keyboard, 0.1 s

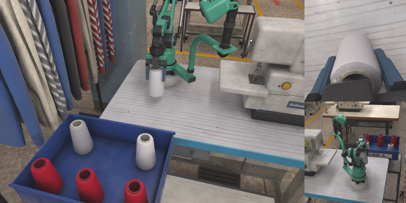R 10 474 758, -5 98 -19, -97 0 23, 55. Camera 610, -1 62 79, 100 1 0

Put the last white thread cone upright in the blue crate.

> x10
